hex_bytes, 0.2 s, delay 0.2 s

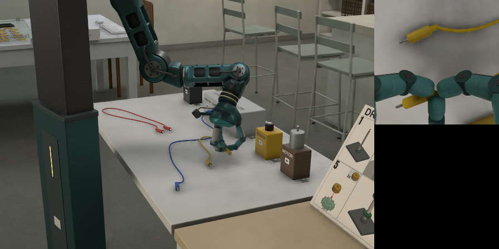R 118 645 1566, 2 100 0, 66 -1 75, 5, tips 0 -12 136, 8 5 136, -10 6 136. Base. Camera 1538, 0 34 94, 100 0 0

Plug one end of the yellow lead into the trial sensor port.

7CA83E7F37AE7EE4FEFFF80080080080080080080B7F47F7800800800
